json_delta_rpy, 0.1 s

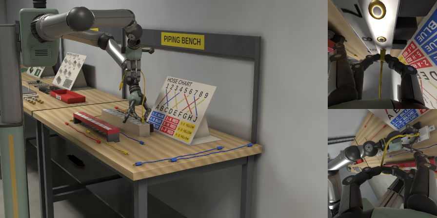R 475 -191 345, 10 66 -74, -11 -74 -67, 0, tips 0 -11 129, 23 78 145, 0 5 131, -23 77 145. L 519 -189 84, 8 -64 -76, 99 16 -3, 6, tips 0 13 143, 23 -89 140, 0 -11 146, -23 -89 140. Base. Camera 39 -2374 608, 26 94 -21, 97 -26 0

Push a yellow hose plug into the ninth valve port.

{"right": {"position": {"x": -0.3, "y": -0.3, "z": -0.2}}, "left": {"position": {"x": 0.1, "y": 0.2, "z": -1.2}, "grip": 0.00}}
